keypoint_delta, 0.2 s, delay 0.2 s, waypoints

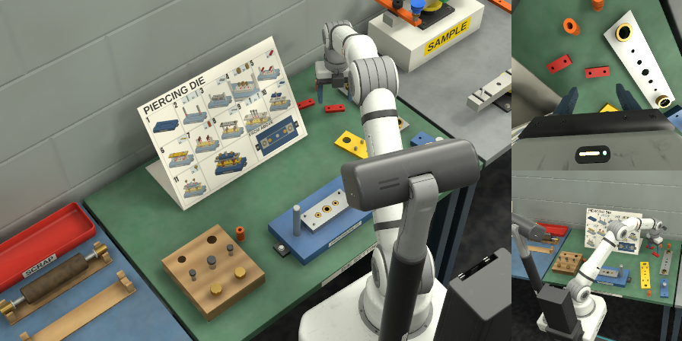R 153 1486 1518, 0 100 -1, 100 0 5, 72. Base. Camera 1556, -4 76 65, 100 5 0

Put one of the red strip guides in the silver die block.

R502506516500500500500500504 B500500500
